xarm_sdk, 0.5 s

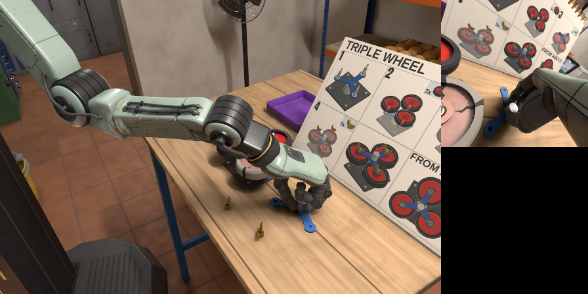R 680 -329 864, 5 -1 -100, 99 -13 5, 13, tips 19 41 148, 31 76 150, 8 71 150, -14 52 67. Camera 476 -818 1377, 8 82 -57, 98 -16 -9
arm.set_servo_cartesian([680.3, -328.8, 863.8, 177.0, 0.0, 82.6])
arm.set_gripper_position(97)
arm.move_thumb(18.8, 41.1, 148.5)
arm.move_index(31.3, 76.0, 149.8)
arm.move_middle(8.1, 70.7, 149.8)
arm.move_ring(-13.5, 51.7, 67.1)

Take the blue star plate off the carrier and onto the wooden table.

arm.set_gripper_position(184)
arm.move_thumb(19.0, 33.7, 148.6)
arm.move_index(31.3, 83.1, 150.0)
arm.move_middle(8.1, 78.1, 150.0)
arm.move_ring(-13.5, 51.7, 67.4)
